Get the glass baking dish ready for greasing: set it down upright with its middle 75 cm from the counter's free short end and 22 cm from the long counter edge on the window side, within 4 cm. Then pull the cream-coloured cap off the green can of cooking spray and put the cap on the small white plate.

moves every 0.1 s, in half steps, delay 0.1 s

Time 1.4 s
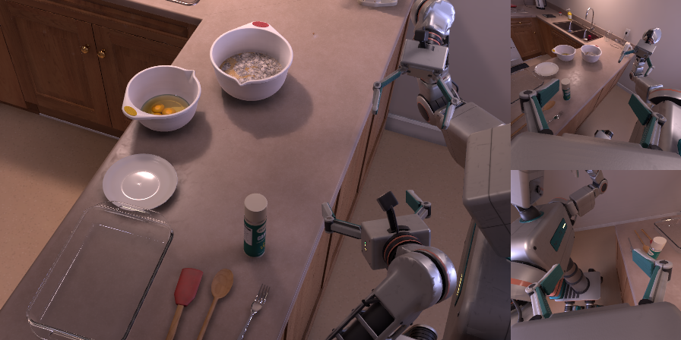C550 R590777517475544414404499527144e630828583 L555749439486546588598497518144e516779346

hold
L491506500498500501500
L477514502496502502500
L450528501492504502500
L420546504486506504500
L396560504483508506500
L381570504481510507460
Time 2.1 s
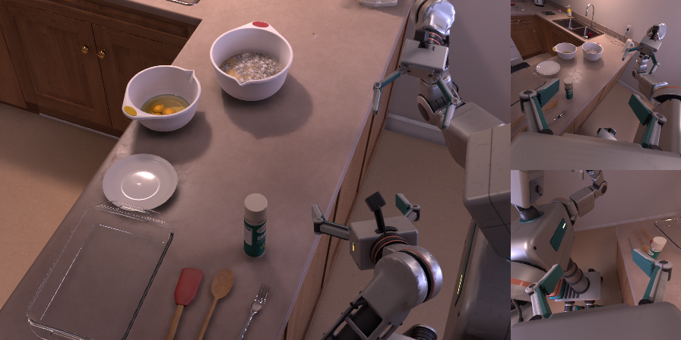C550 R591777517475544414404499527144e630828583 L549753439487549586599499516144e516783343

L375574505478510506460
L372574504478510506460e504546474
L372576504478508506500
L372576504479508507500
L372576504477508508460
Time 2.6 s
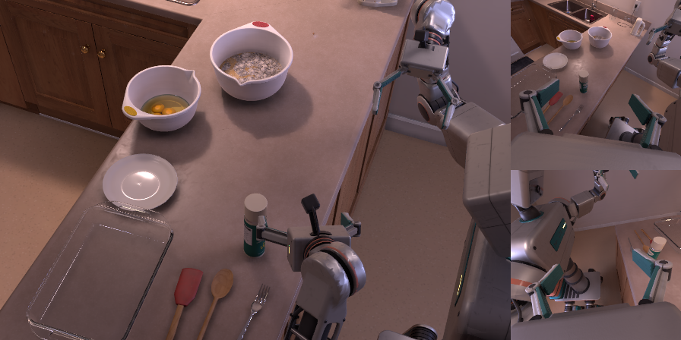C550 R591777517475544414404499527144e630828583 L525767440491560580600504508142e516793337

L371576502477510508460
L372574504477510508460
L372574504477510508460
L372574504479508507483
L372574504479508507500
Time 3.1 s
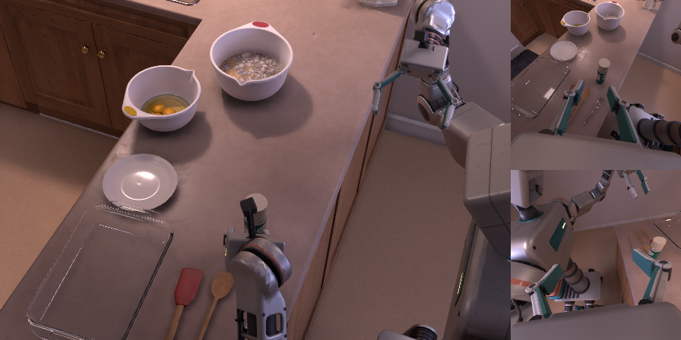C550 R590777517475544414404499527144e630828582 L499782441494571570600510499053e516795336

L375576505479508507500
L377576506478508510500e487488548
L381578509478508510500
L383580510478508510500
L386582511477510508500
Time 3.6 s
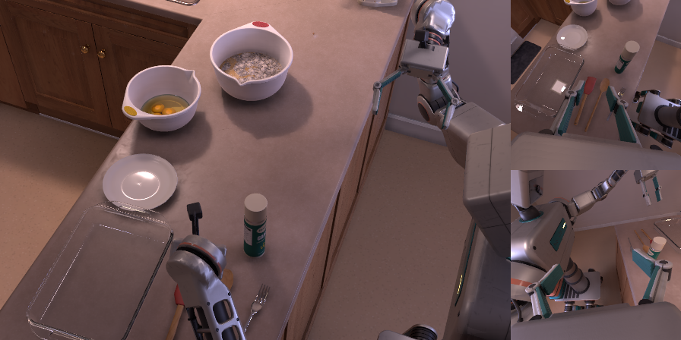C550 R591777517475544414404499527144e630828583 L474797442495580560599513491050e514793344

L391586513477510508500
L400592517477510508500
L411598521478508510500
L427604527478508510500
L444610530480508509500
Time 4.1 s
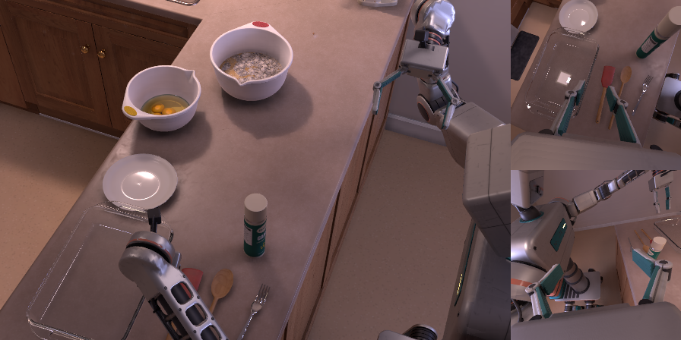C550 R591777517475544414404499527144e630828583 L453815444496588547597515481050e512790359

L461612535480508509500
L475612538482508508500
L487596534484506508500
L492574526489504505500
L497546517493502503500
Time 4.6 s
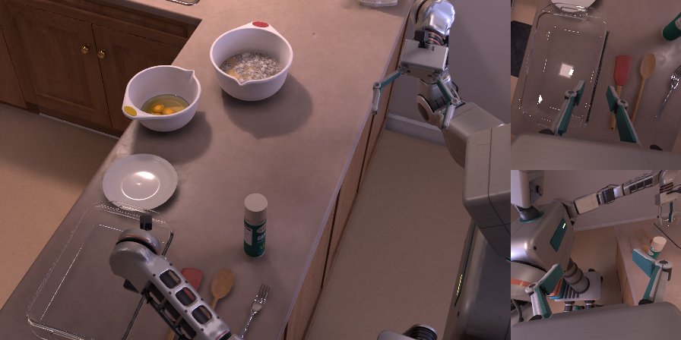C550 R590777517475544414404499527144e630828583 L445837451494593536595517473050e512794374

L498524510
hold
hold
hold
L500502500500500500484
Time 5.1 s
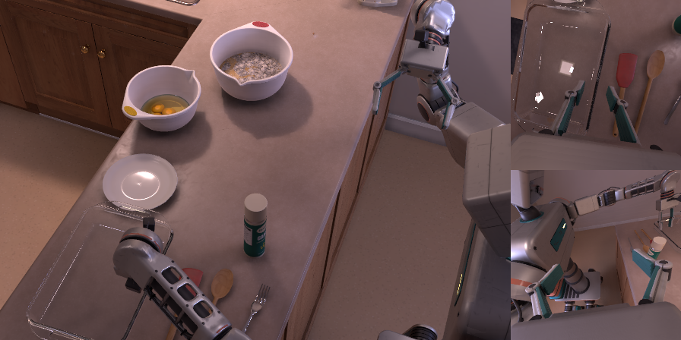C550 R591777517475544414404499527144e630828583 L444843453493594533594517472050e512796377

L499512503
L499526507500502500500
L498548514
L496566520
L496576524
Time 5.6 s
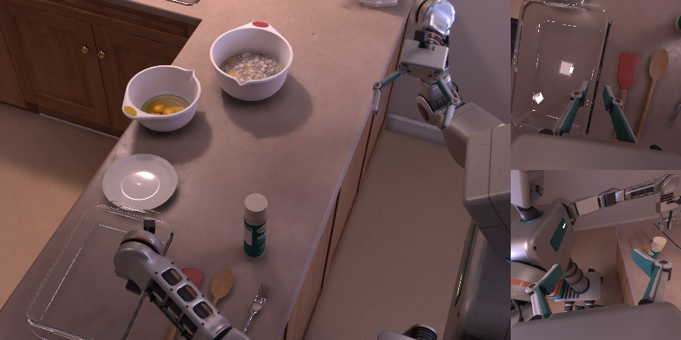C550 R591777517475544414404499527144e630828583 L444847454493594533594517471034e512798378

L494578525
L496570524
L497558521
L496542515
L498528510
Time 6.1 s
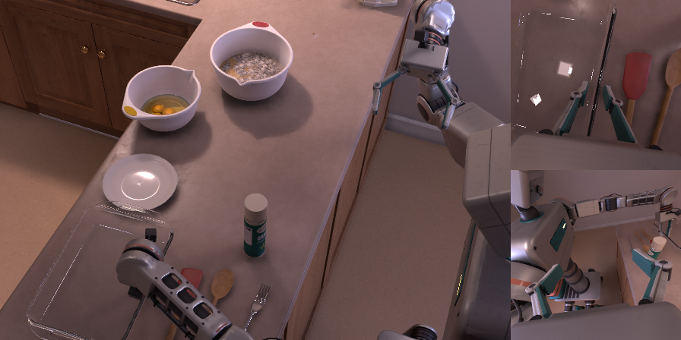C550 R590777517475544414404499527144e630828583 L443861459493594533594517471034e514805384

hold
hold
hold
L500500500500500500466
hold
hold
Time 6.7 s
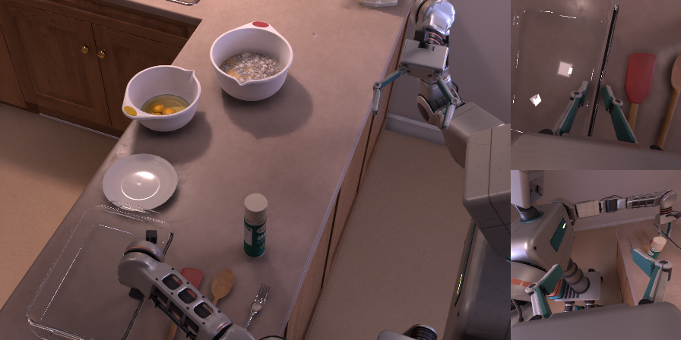C550 R591777517475544414404499527144e630828583 L443864459493594533594517471034e514806386

hold
hold
hold
L500500500499500498500
hold
